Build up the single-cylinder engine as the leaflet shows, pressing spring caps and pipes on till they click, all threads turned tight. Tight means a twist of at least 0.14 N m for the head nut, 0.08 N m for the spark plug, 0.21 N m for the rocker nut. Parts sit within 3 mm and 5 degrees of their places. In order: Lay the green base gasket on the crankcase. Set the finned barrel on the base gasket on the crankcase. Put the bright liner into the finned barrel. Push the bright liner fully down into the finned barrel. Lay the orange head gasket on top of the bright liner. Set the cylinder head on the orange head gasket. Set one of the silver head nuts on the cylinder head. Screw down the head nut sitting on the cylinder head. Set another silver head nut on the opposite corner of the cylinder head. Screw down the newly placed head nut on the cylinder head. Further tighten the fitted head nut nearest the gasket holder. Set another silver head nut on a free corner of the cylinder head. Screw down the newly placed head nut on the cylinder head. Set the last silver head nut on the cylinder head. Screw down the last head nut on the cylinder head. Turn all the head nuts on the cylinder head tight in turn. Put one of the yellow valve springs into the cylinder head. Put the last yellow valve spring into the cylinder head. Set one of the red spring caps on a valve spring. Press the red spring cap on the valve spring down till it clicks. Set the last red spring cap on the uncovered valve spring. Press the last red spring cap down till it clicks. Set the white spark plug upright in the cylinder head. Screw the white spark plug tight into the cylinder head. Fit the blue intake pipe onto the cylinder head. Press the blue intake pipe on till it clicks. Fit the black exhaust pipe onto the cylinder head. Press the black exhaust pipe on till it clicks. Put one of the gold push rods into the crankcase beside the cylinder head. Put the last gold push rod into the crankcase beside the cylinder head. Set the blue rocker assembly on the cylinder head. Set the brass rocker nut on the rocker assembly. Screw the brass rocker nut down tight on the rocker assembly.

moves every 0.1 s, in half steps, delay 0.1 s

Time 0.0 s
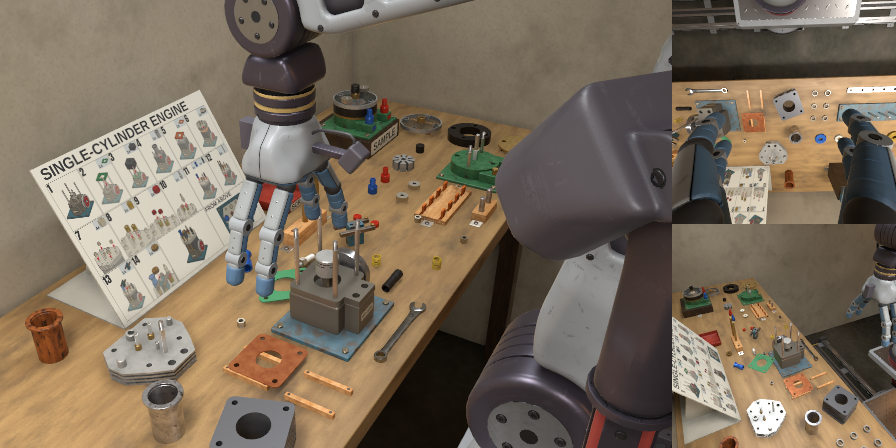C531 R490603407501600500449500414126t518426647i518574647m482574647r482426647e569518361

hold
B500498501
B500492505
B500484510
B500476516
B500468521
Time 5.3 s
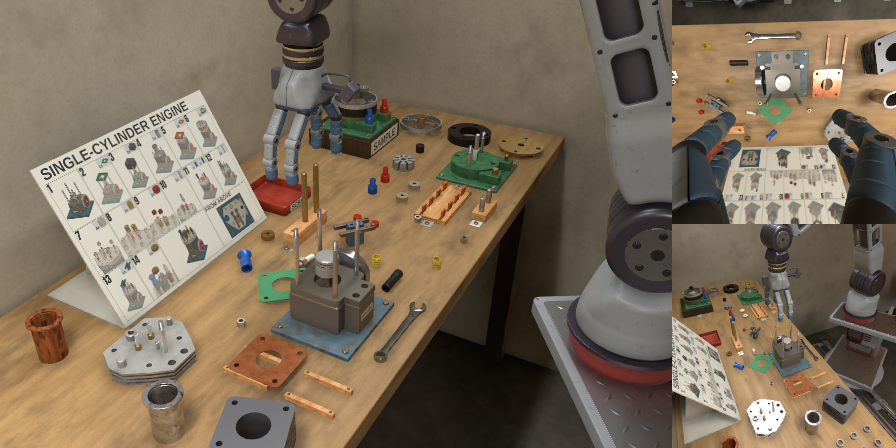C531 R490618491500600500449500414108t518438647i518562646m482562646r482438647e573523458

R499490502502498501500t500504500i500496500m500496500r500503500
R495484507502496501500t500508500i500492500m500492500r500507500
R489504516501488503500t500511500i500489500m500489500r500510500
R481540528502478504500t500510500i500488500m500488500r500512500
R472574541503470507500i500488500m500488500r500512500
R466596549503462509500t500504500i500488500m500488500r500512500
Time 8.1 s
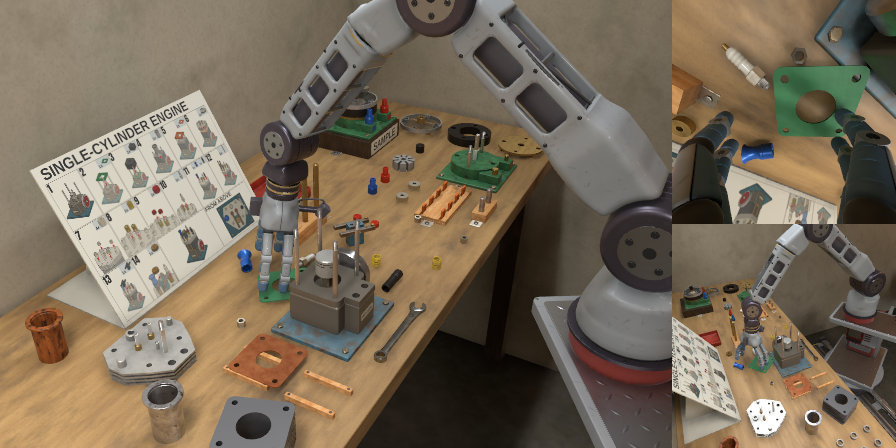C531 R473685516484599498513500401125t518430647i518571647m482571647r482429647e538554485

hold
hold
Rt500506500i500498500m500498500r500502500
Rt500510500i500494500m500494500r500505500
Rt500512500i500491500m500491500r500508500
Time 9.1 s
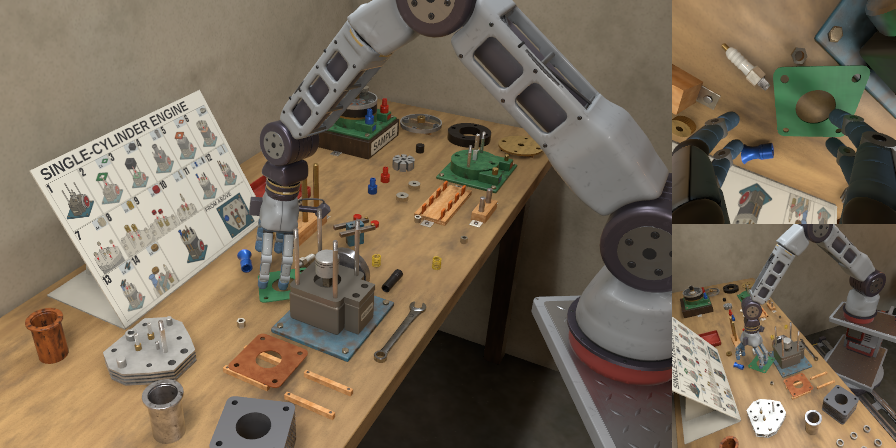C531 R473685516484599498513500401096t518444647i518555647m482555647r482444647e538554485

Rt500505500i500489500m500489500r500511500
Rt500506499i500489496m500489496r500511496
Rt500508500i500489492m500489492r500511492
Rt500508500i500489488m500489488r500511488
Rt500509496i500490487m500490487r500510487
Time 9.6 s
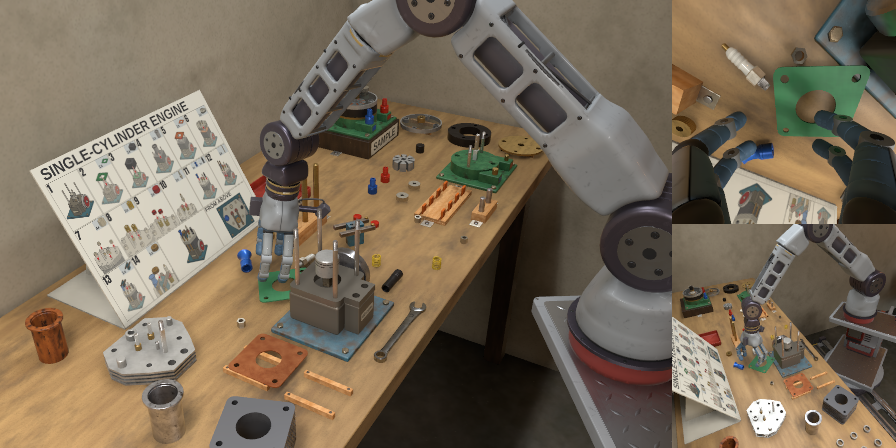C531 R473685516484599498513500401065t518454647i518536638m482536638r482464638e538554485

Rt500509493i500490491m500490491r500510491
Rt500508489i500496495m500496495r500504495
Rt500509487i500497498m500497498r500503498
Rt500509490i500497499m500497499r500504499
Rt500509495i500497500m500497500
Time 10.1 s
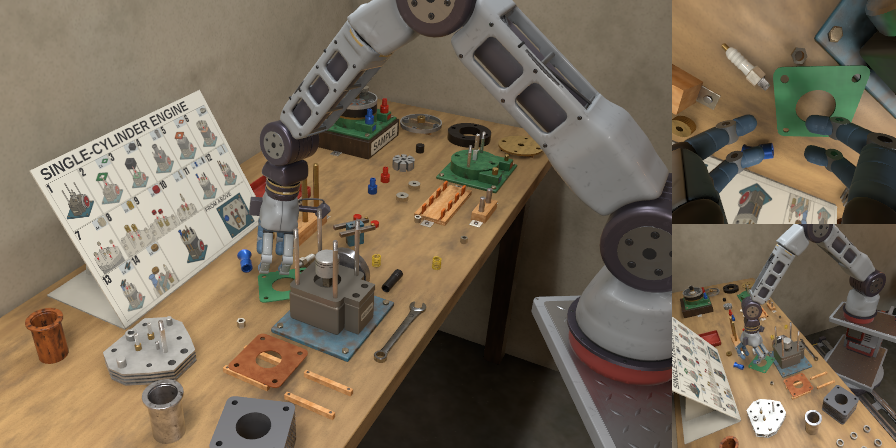C531 R473685516484599498513500401043t518469631i518528630m482528630r482472630e538554485

Rt500503503i500494498m500494498r500506498
Rt500509500i500480491m500480491r500519491
Rt500496499i500499500m500499500r500500501
Rt500499497i500504502m500504502
Rt500501498i500507504m500507504r500494504
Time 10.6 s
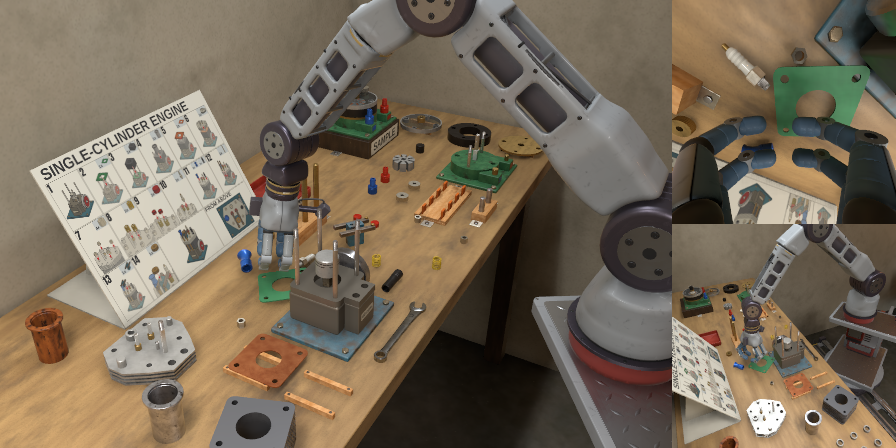C531 R473685516484599498513500401033t518471631i518521629m482521629r482479629e538554485

Rt500502500i500506502m500506502r500495502
Rt500502500r500498500
hold
Ri500501500m500501500
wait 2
R501512498
R502524497
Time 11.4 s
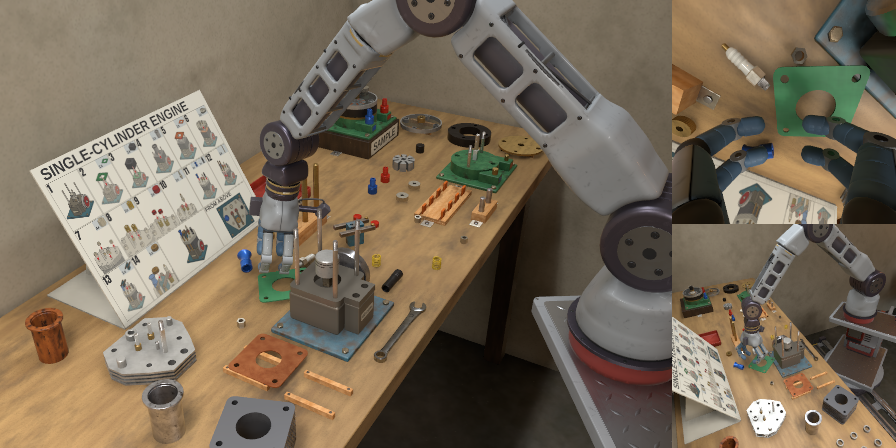C531 R473685516484599498513500401036t518474630i518526630m482526630r482474630e537554485

R502530497
R502526497
R501524498
R500518500
R500510500
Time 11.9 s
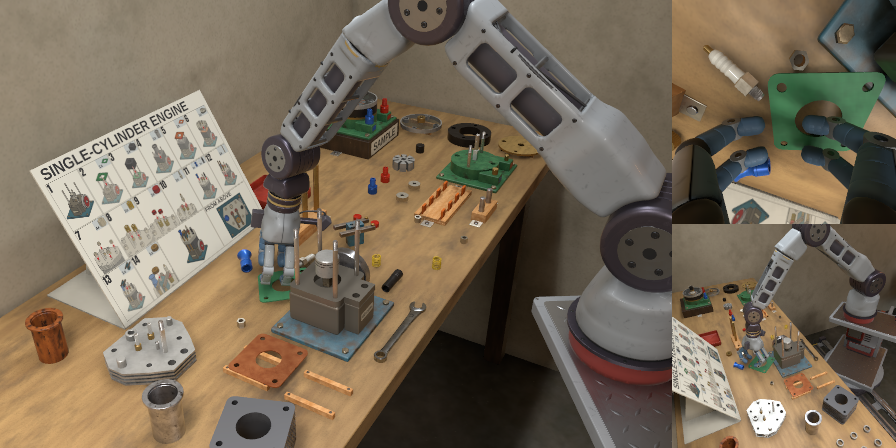C531 R473692516484599498513500401036t518474630i518526630m482526630r482474630e535557486

hold
Ri500500501
hold
Rt500502500i500499501m500498500r500502500
Rt500505500i500496501m500495500r500505500
hold
Ri500496501m500495500r500505500
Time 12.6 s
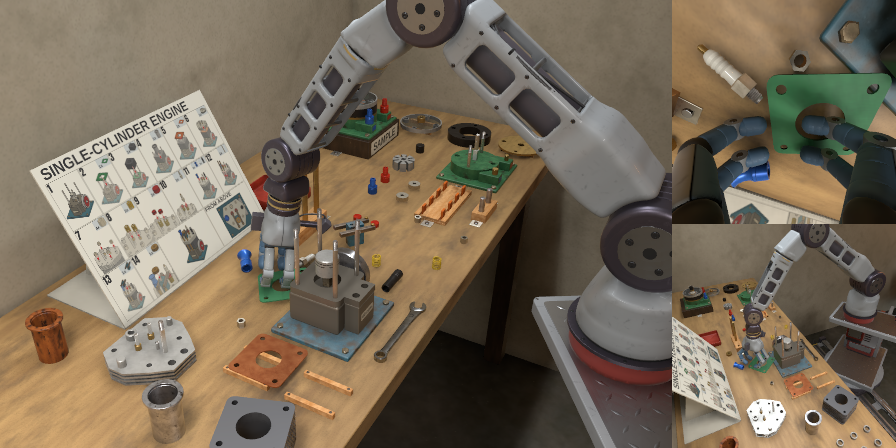C531 R473692515484599498513500401030t518478630i518524630m482523630r482478630e535558486

Rt500502500i500496501m500495500r500505500
Ri500496501m500495500r500505500
Rt500502500i500496501m500495500r500505500
Rt500503501i500496501m500495500r500505500
Rt500503501i500496501m500495500r500505500
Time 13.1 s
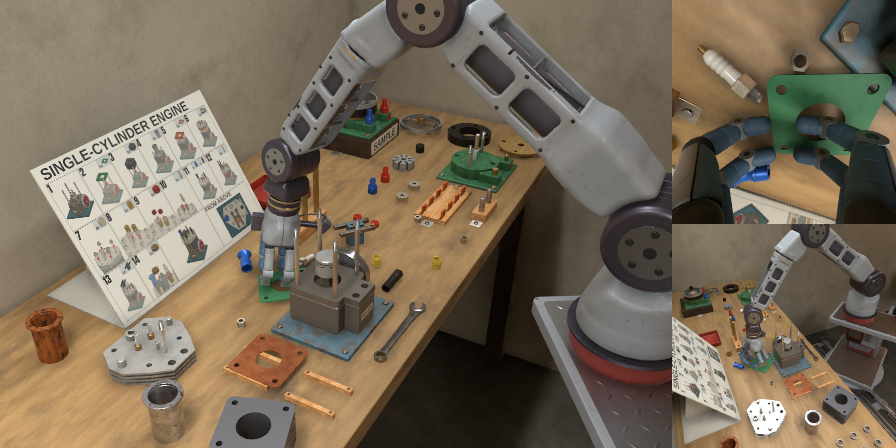C531 R473692516484599498513500401022t518481630i518519630m482516630r482484630e535558486

Rt500504500i500496500m500495500r500505500
Rt500498500i500501500m500495500r500505500
Rm500495500r500505500
Rm500495500r500505500
Rm500495500r500505500
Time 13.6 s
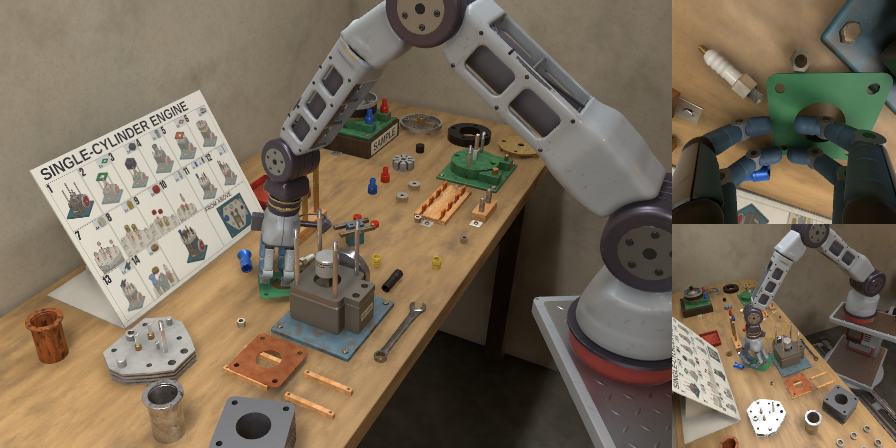C531 R473692516484599498513500401021t518481630i518518630m482508630r482492630e535558486

Rm500495500r500505500
Rt500503500i500498500m500498499r500502499
Rt500506500i500495499m500496497r500505497
Rt500506499m500496496
Ri500494498m500495497r500505497
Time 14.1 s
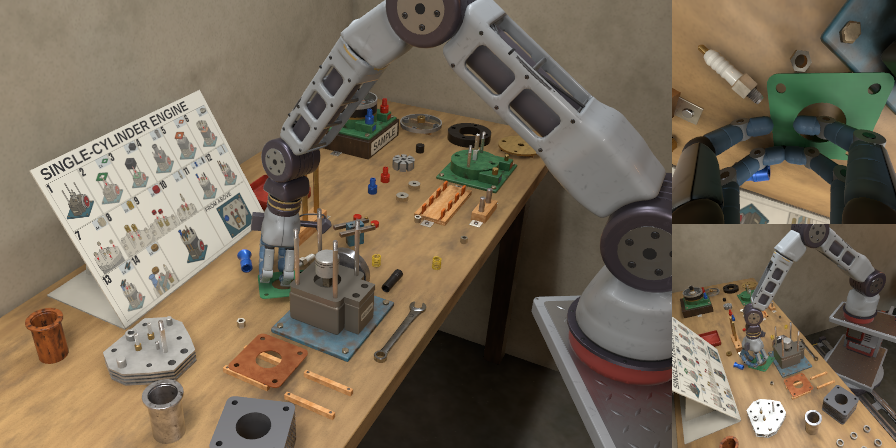C531 R473692516484599498513500401018t518483630i518517630m482506630r482494630e535557486

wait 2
R501498498
R501494498
R498490499
R497486501i500496499m500497498r500503498
R496482502t500503499i500497500m500498499r500502499
R496482502
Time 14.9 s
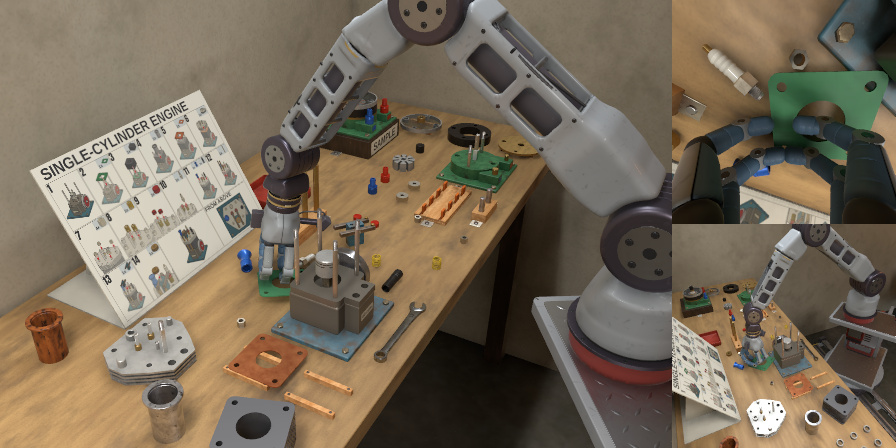C531 R473689516484599498513500401017t518484631i518517630m482506630r482494630e536556485

R496482502i500497499
R496482502i500496498m500497499
R495480504
R495480504
hold
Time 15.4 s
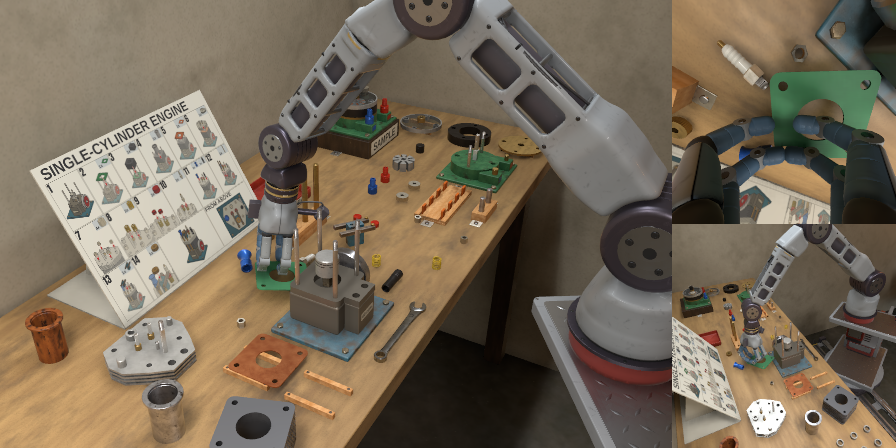C531 R472685516484599498513500401017t518484631i518517631m482507630r482494630e537554485

R500496500
hold
hold
R500494500
R500488500
R500484500
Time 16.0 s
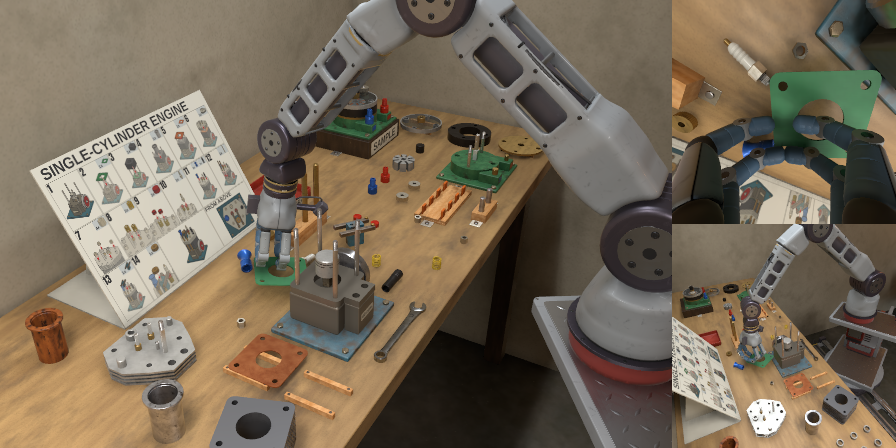C531 R472683516484599498513500401017t518484631i518517631m482506630r482494630e538553484

R500482500
R500480500
R500480500
R500482500
R500482500
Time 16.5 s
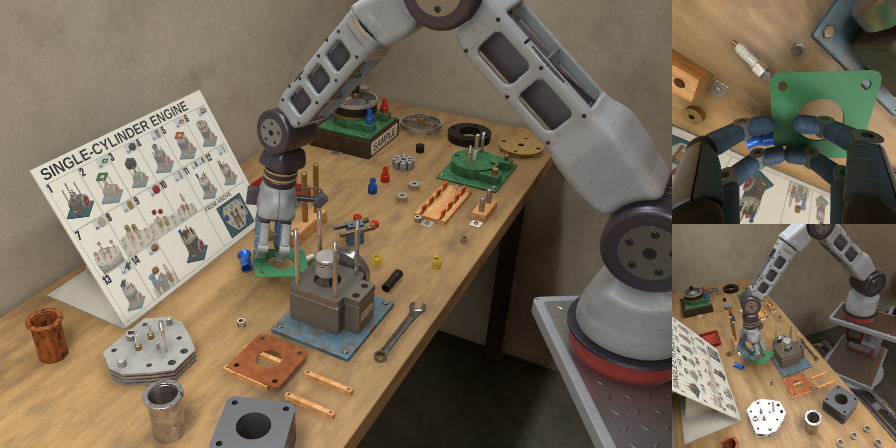C531 R472678516484599498513500401017t518484631i518517631m482506630r482494630e540550483

R500480500
R500480500
R500480500
R500480500
R500476500
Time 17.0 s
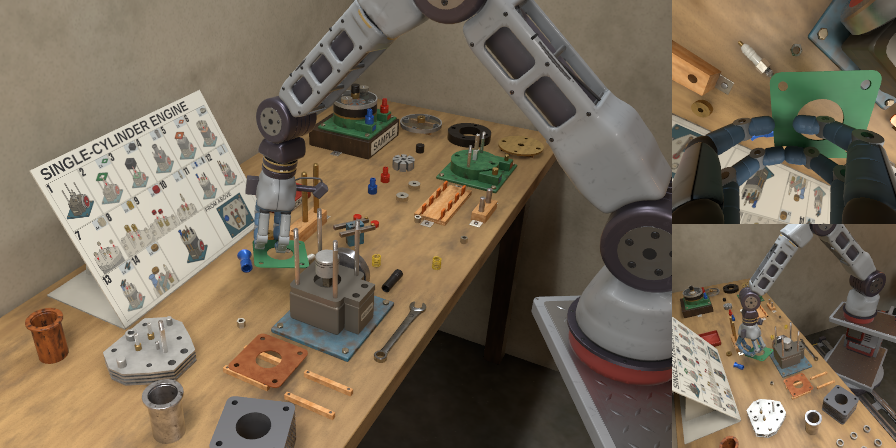C531 R472673516484599498513500401017t518484631i518517631m482506630r482494630e542548482

R500468500
R500450500
R500436500
R500430500
R498428499
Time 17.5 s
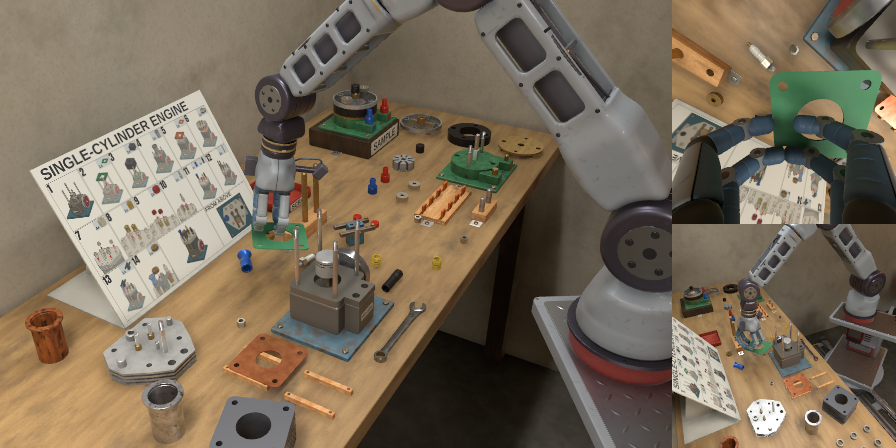C531 R472660516484599498513500401017t518484631i518517631m482506630r482494630e548542479

R499426497
R501428496
R503430492
R506432485500504500500
R510438471498508499500
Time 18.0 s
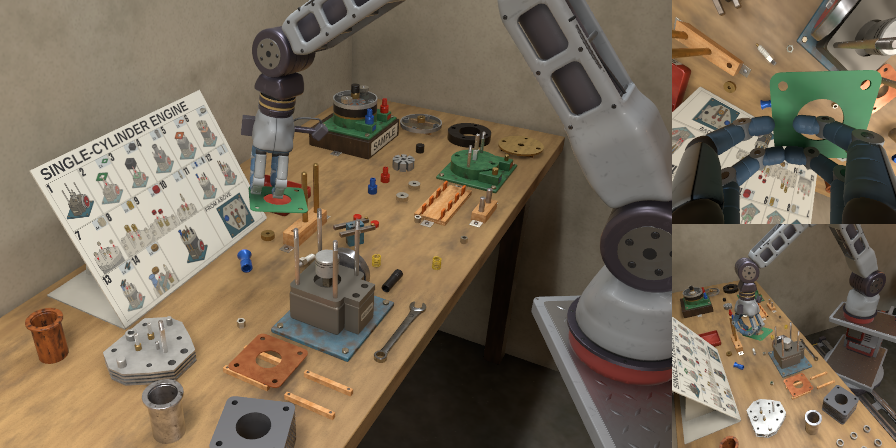C531 R472641515484599498512500401017t518484631i518517631m482506630r482494630e555535474

R514444459498512499500
R517454451500514500500
R520462443500516500500
R523472438498518499500
R523478435498518499500
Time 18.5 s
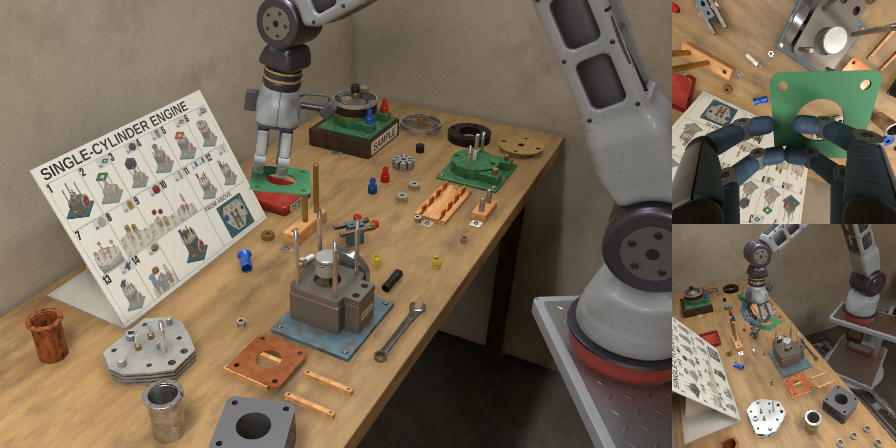C531 R476630503484599500501500400017t518484631i518517631m482506630r482494630e564528464

R524486434500518500500
R523492431500518500500
R525494432498520499500
R522498433498520499500
R525500432498520499500
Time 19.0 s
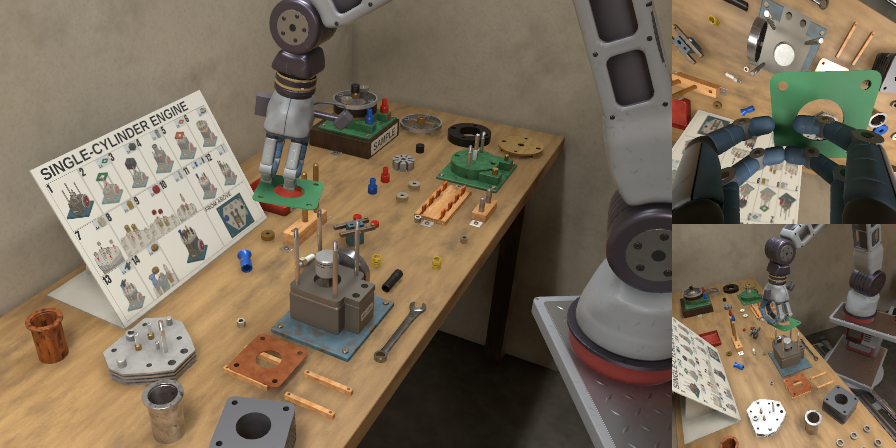C531 R483627484484599503481500402017t518484631i518517631m482506630r482494630e573523455

R523504431498518499500
R522506433500518500500
R522512433500518500500
R524516434498520499500
R523524435498518499500
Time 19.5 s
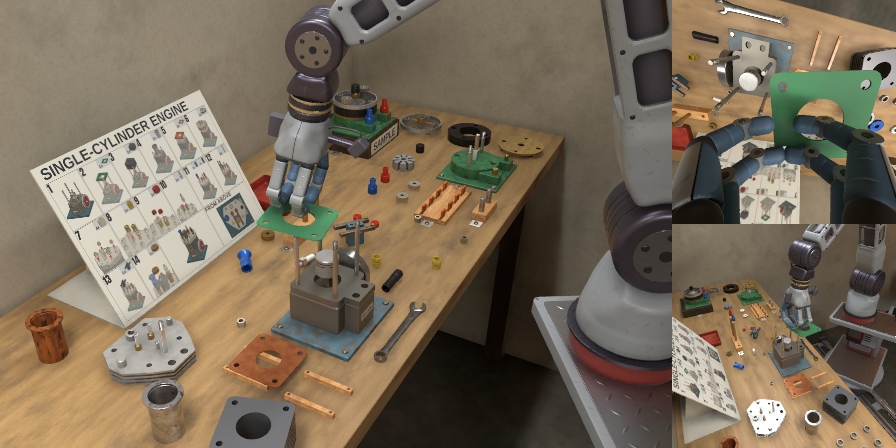C531 R488629468485599505467500406017t518484631i518517631m482506630r482494630e579520449

R523530438498516499500
R520536443500516500500
R517548451500514500500
R514556459500512500500
R512562469498510499500
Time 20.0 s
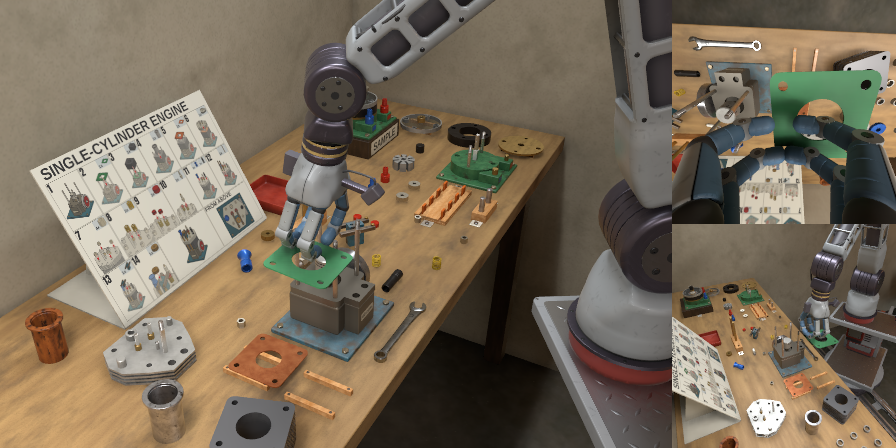C531 R494640453486599508452500412017t518484631i518517631m482506630r482494630e577520445

R508566478
R504570488499502502500
R501572496499502502500
R500572500
R499572502
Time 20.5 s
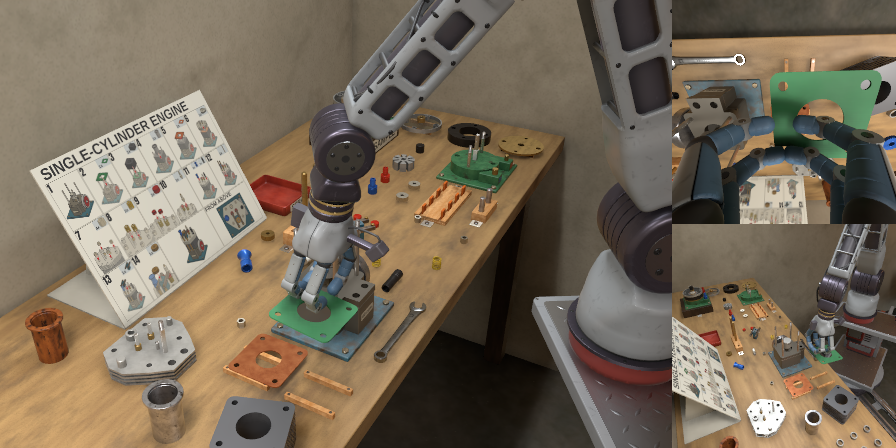C531 R495659450487599508449500414017t518484631i518517631m482506630r482494630e565525444

R500570500
R500570500
R500568500
R500562500
R500552500
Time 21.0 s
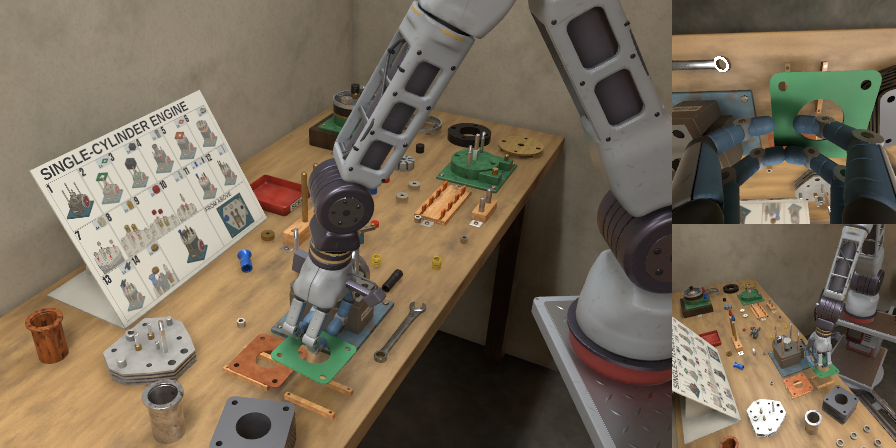C531 R495675450487599507449500414017t518484631i518517631m482506630r482494630e551533444

R500542500
R502534501
R503528499
R501524498
R501524498
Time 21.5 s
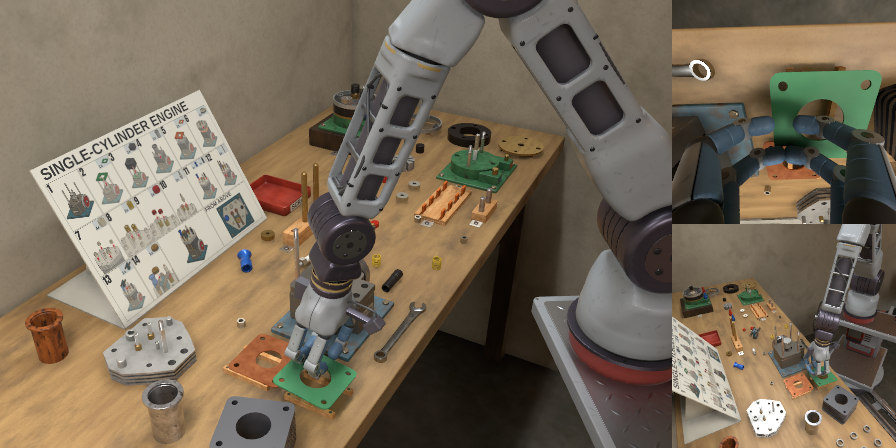C531 R495685450486599507449499414017t518484631i518517631m482506630r482494630e544538444

R503522499
R504520498
hold
R501506498
R500500500
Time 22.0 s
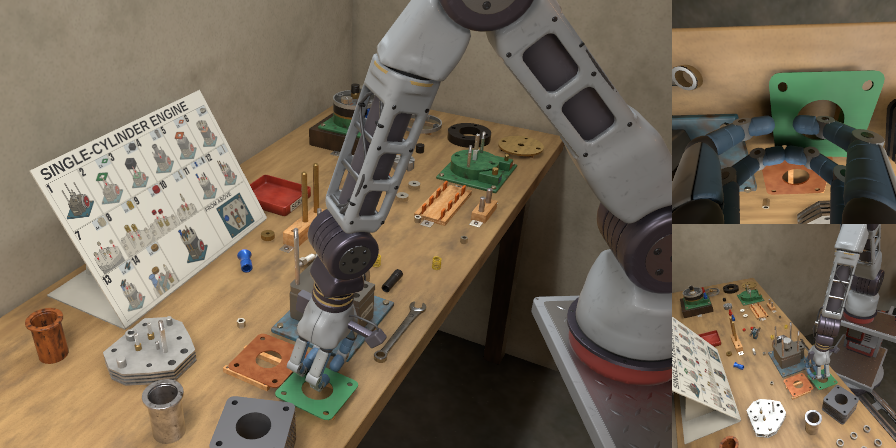C531 R496689449486599507449499414017t518484631i518517631m482507630r482494630e541540444

hold
Rt500502499i500497499m500498499r500502499
Rt500501500i500499500m500499500r500501500
Rt500499500i500501500m500501500r500499500
hold
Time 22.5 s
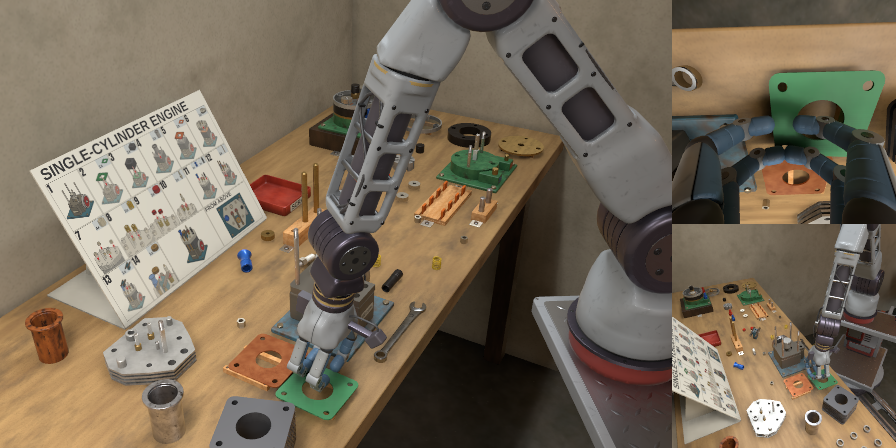C531 R496689449487599507449500414018t518483631i518517631m482507631r482493631e541540444

Rt500498500i500502500m500501500r500499500
Rt500498500i500502500m500503500r500497500
Rt500496500i500505500m500510500r500490500
Rt500494500i500508500m500514500r500486500
Rt500491500i500511500m500515500r500484500
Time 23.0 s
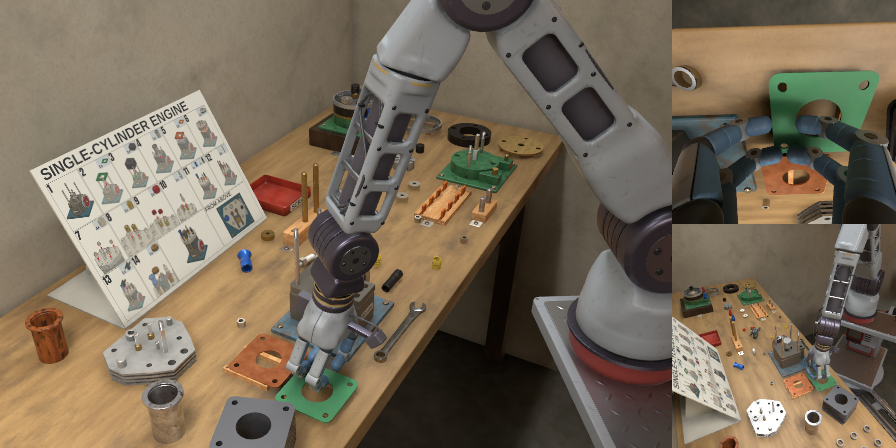C531 R496689449486599507449499414029t518478631i518523631m482517631r482483631e541540444

Rt500491501i500510500m500513500r500487500
Rt500494501
Rt500499500i500502500
Rt500501499i500499500
Ri500498500
Ri500497500
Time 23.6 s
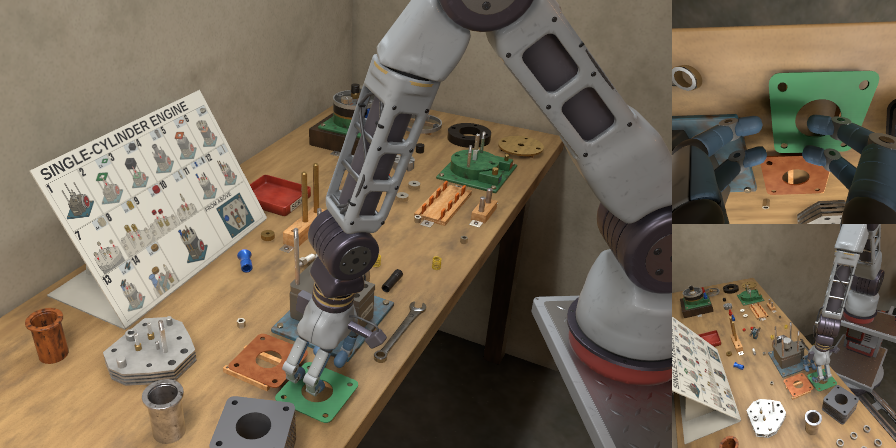C531 R496689449486599507449499414041t518472631i518529631m482528631r482472631e541540444

hold
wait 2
R500484500
R500468500
R500460500
R500464500
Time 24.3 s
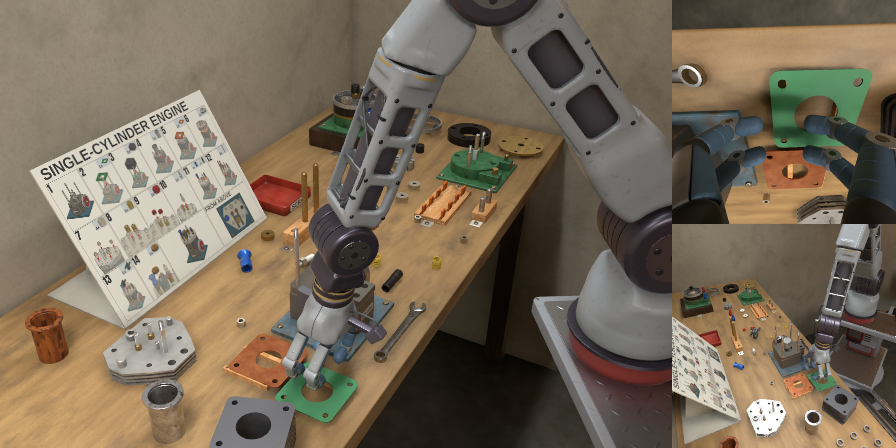C531 R496685449486599507449499414040t518472631i518528631m482528631r482472631e545537444

R500476500
hold
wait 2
Rr500499500
Rt500495505i500506505m500506505r500494505
Rt500481514i500520514m500520514r500480514
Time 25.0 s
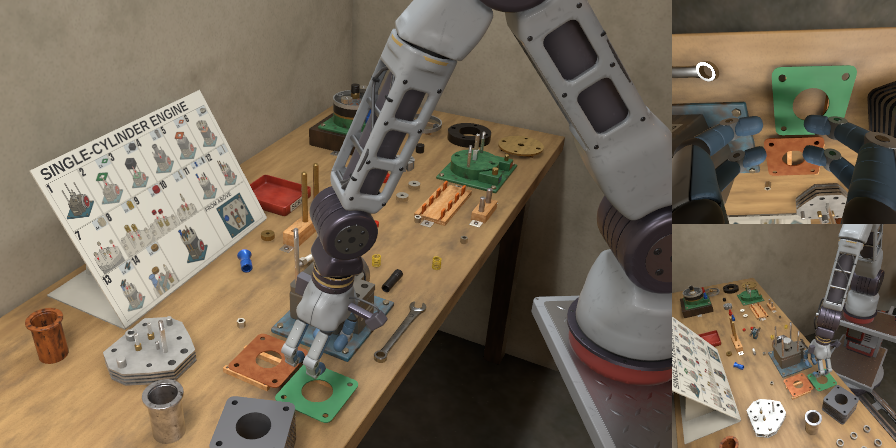C531 R496681449486599507449499414041t518471632i518529632m482529631r482471632e547535444

Rt500468516i500536516m500536516r500464516
Rt500464510i500539510m500539510r500461510
Rt500472503i500528503m500528503r500472503
Rt500484499
hold
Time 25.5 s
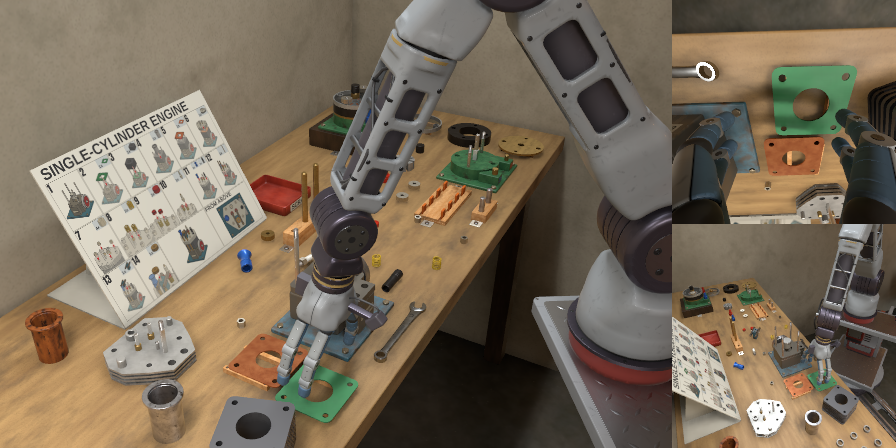C531 R496681449486599507449499414126t518430647i518572647m482572647r482428647e547535444

hold
R500488490t500504500i500498500m500498500r500502500
R499476477t500507500i500494500m500494500r500506500
R499462473t500509500i500491500m500491500r500509500
R497462476499500497500t500504500i500490500m500490500r500510500
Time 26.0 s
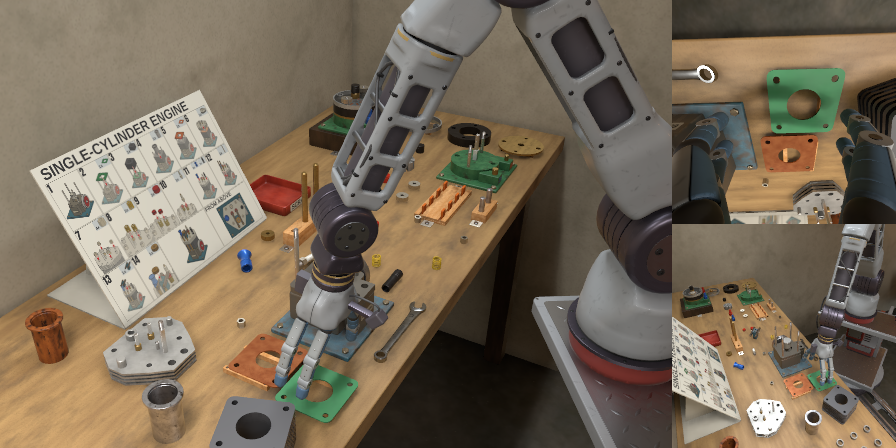C531 R495677446486599508449500414119t518433646i518569647m482569647r482432647e551533442

R499484477495500489500t500502500i500497499m500496499r500504499
R497516473491500484500i500497500m500496500r500504500
R498532474490500483500t500502500i500498500
R498530479491500484500t500503500i500498500
R498518489494500491500t500504501i500493501m500492501r500508501
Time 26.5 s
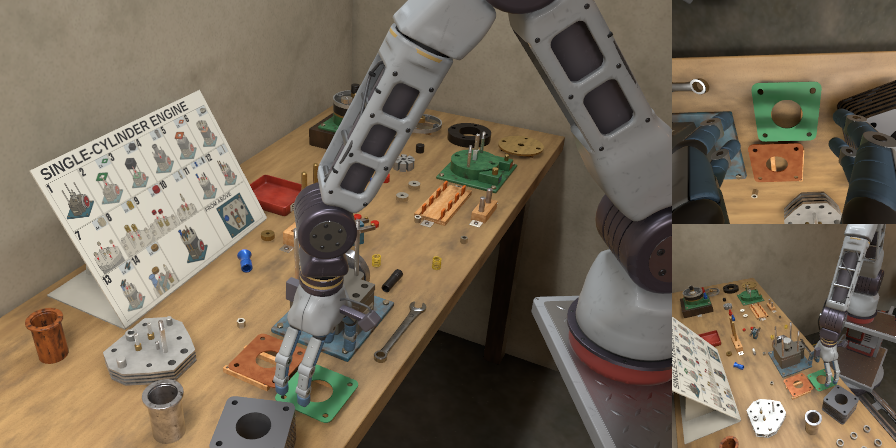C531 R495679439498600501449500414110t518437647i518562647m482562647r482438647e546536441

Rt500516502i500475501m500474501r500526501
Rt500501500i500499500m500499500r500501500
Ri500506499m500507499r500493499
hold
hold
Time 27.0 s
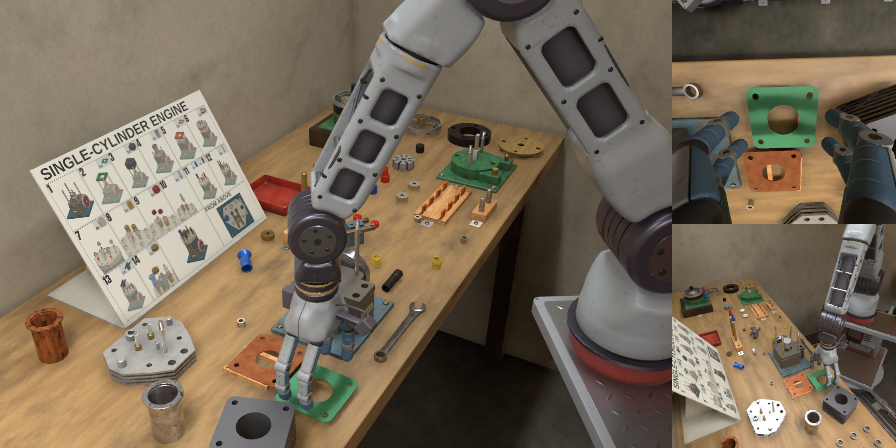C531 R495680439499600500449500414105t518439647i518560647m482560647r482440647e545536441

R500520500498500499500
R501540503
R501546503r500499500
R500534500
R500520500
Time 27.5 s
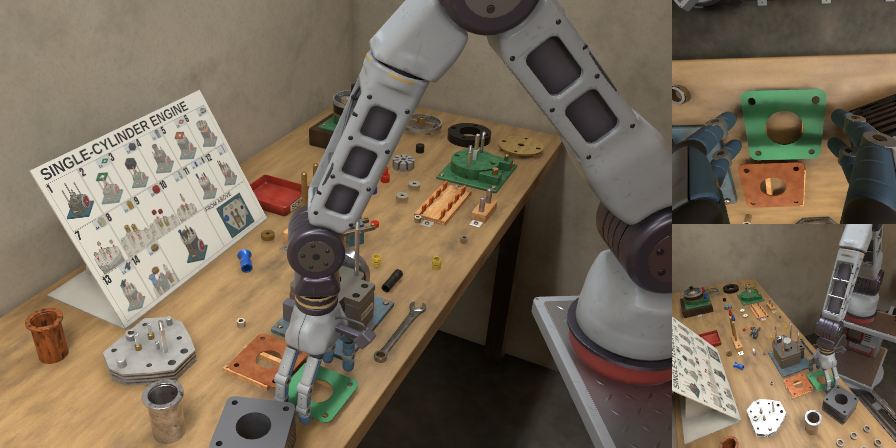C531 R495688439500600499449499414106t518439647i518561647m482561647r482439647e539541441

R500508500
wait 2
Rt500502500i500499500m500498500r500501500
Rt500505500i500496500m500495500r500505500
hold
Ri500496500m500495500r500505500
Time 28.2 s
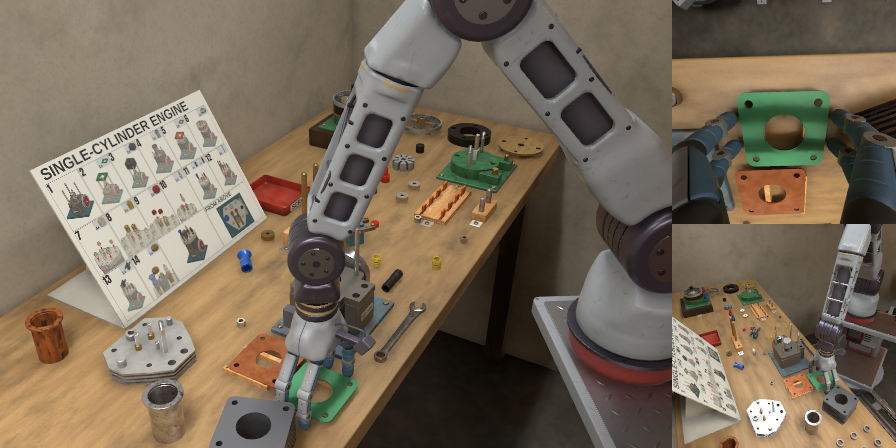C531 R495689439500600499449499414102t518442647i518559647m482558647r482441647e539542441

Rt500502500i500496500m500495500r500505500
Ri500496500m500495500r500505500
Rt500502500i500495500m500495500r500505500
Rt500503500i500495500m500500501r500499500
Rt500504500i500501500r500499500
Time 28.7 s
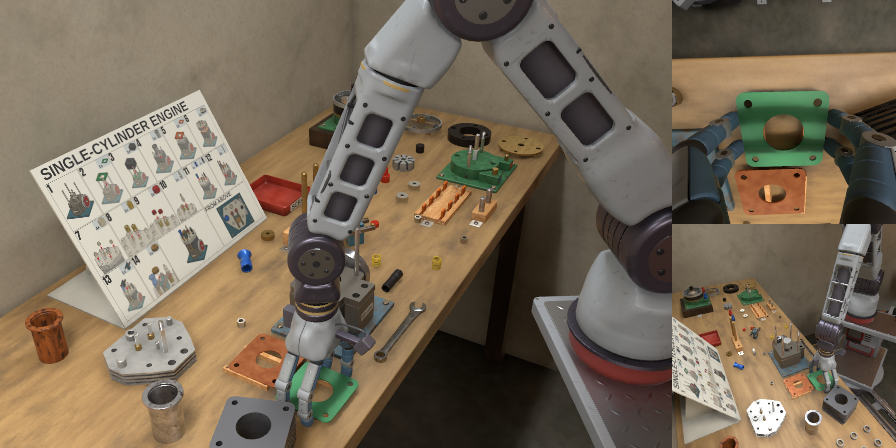C531 R495689439500600499449499414093t518445647i518554647m482554646r482445646e539542441

Rt500502501i500495501m500494501r500506501
Rt500502500i500494500m500492500
Ri500492501r500507501
Rt500503500i500494500m500495500
Ri500496500
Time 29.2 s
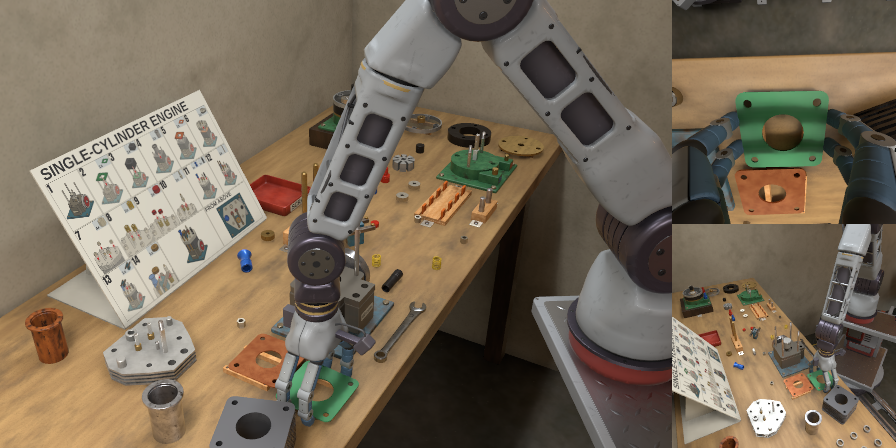C531 R495688439500600500449499414092t518445647i518553647m482553647r482445647e539542441

hold
R500496500
R500480500
R500458500
R500434500
R500418500
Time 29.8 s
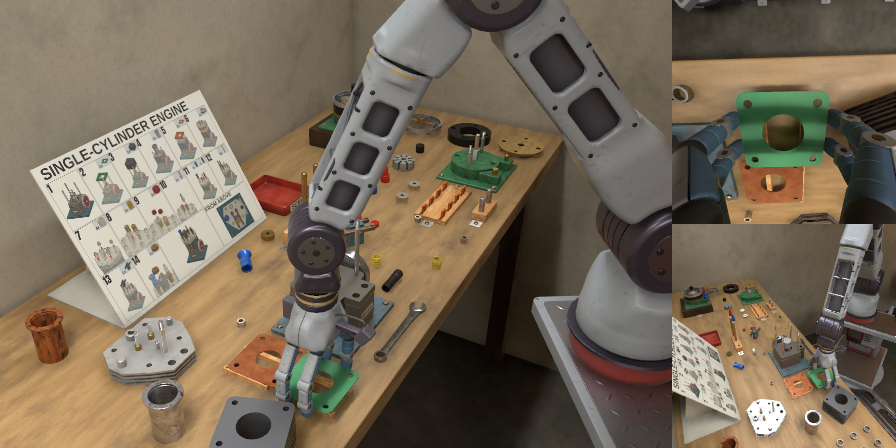C531 R495678439500600500449499414093t518445647i518554646m482553647r482445647e544537441

R500410500
R500410500
R500412500
R502412504
R501414516
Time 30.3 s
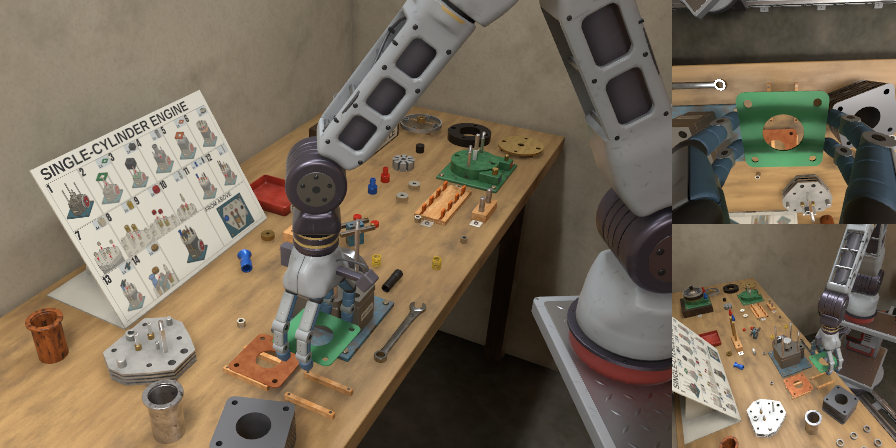C531 R495655440499600500449499414093t518445647i518554646m482553647r482445647e561527442

R501416527
R501426544499500497500
R503436558
R504454571
R505466581
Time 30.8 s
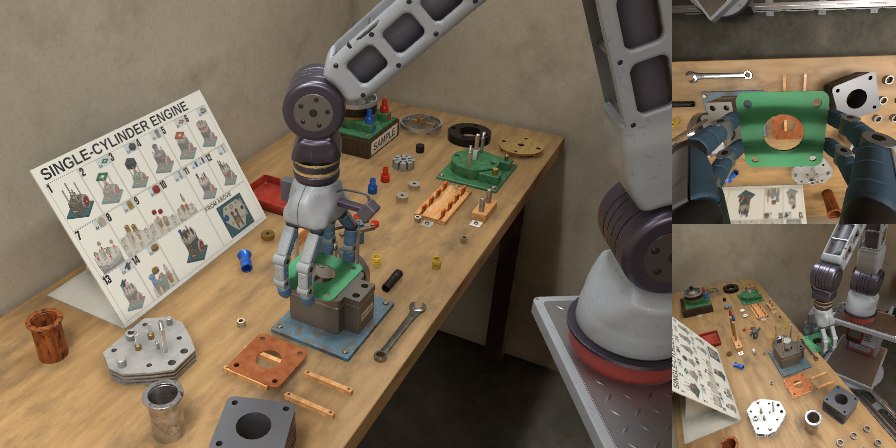C531 R496639452500600499449499414093t518445647i518554646m482553647r482445647e573522446

R504480586
R505486588
R505492588
R506494589499498497500
R504500586
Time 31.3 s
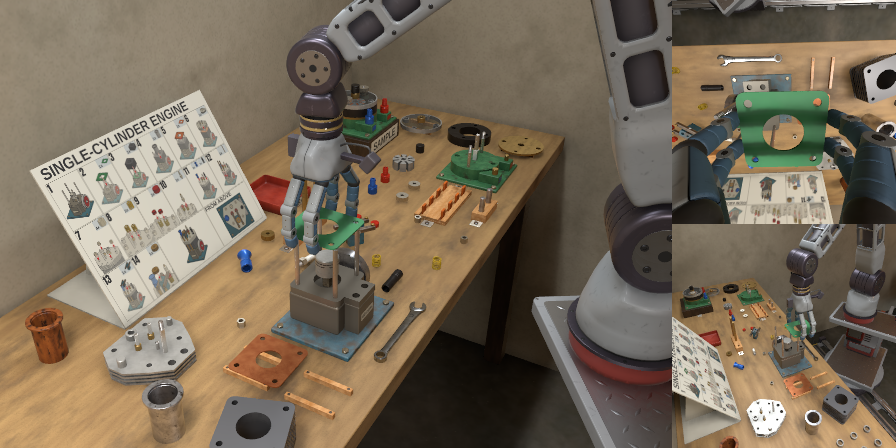C531 R498635477502600498450499413093t518445647i518554646m482553647r482445647e574522454

R504508578
R502522553
R502534526
R500526507
hold
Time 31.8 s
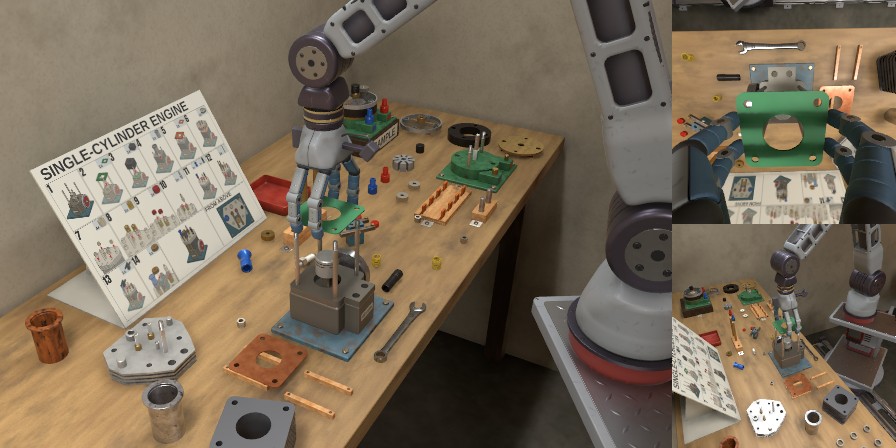C531 R498641486502600498450499413093t518445647i518554646m482553647r482445647e570524459

hold
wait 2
R501510498
R501520498502500501500
R501522498
R500516500
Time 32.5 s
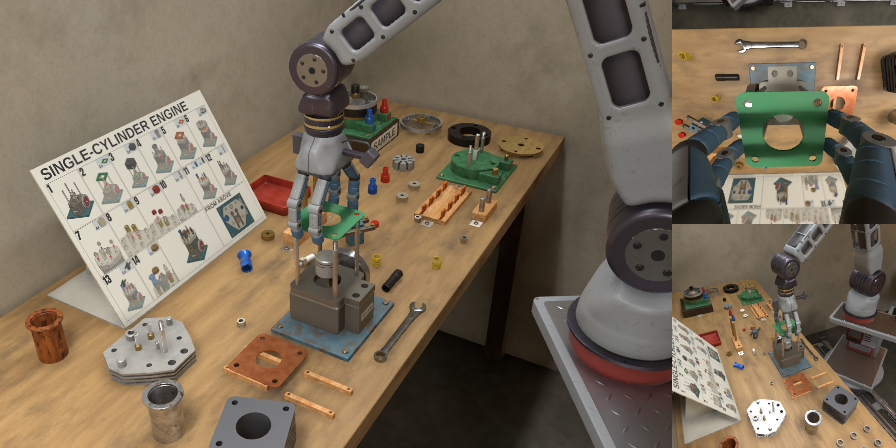C531 R498643486501600499450500413093t518445647i518554646m482553647r482445647e568525459

R500514500
R500514500
R500510500
hold
hold
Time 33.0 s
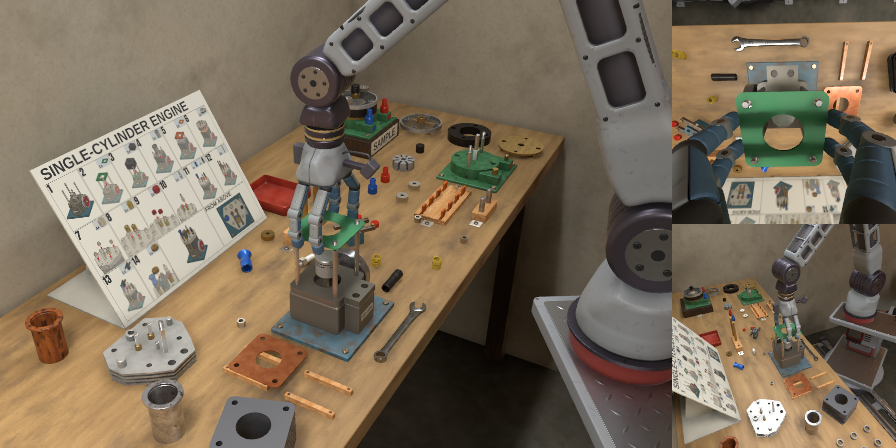C531 R498647486501600499450500413093t518445647i518554646m482553647r482445647e567525460

R500514500
R500532500
R500548500
R500554500
R499558502
